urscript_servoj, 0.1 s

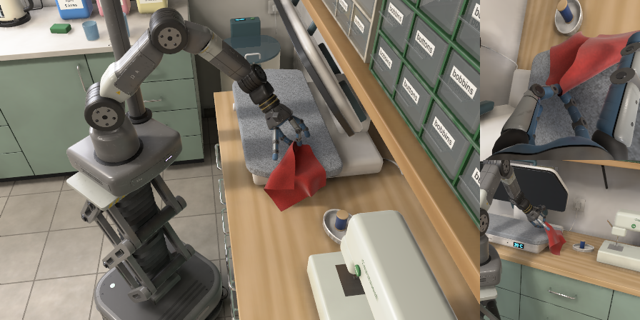R joints -51 40 96 -74 35 -69, 442 327 128, 71 1 -70, -70 -1 -71, 0, tips 0 -5 122, 100 0 105, 0 7 122, -52 0 123. Torso joints 301. Camera 898 -470 897, -48 56 -67, 78 62 -3
servoj([-0.8954, 0.6918, 1.6826, -1.2899, 0.6084, -1.2058])
rq_move(255)
set_thumb([0.000, -0.005, 0.122])
set_index([0.100, 0.000, 0.105])
set_middle([0.000, 0.007, 0.122])
set_ring([-0.052, 0.000, 0.123])
set_torso([0.301])

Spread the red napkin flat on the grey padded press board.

servoj([-0.9618, 0.7361, 1.6063, -1.1667, 0.6798, -1.2399])
set_thumb([0.000, -0.001, 0.119])
set_index([0.099, 0.000, 0.106])
set_middle([0.000, -0.001, 0.117])
set_ring([-0.053, 0.000, 0.123])
